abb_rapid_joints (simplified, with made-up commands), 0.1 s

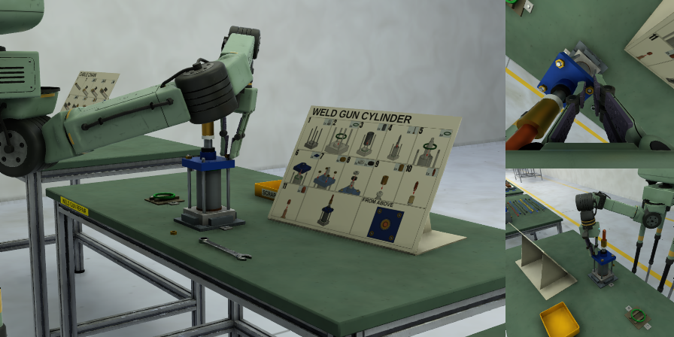R joints 48 105 -75 95 -65 102 11, 704 34 175, -10 10 -99, 65 -75 -14, 13. Torso joints 570. Base. Camera -196 -1355 408, 56 81 -17, 82 -57 0
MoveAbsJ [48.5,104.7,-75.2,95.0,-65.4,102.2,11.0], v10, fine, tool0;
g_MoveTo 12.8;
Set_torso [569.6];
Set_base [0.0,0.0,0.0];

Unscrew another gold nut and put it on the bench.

MoveAbsJ [48.6,104.3,-74.8,95.5,-65.3,102.3,-19.4], v20, fine, tool0;
g_MoveTo 9.8;
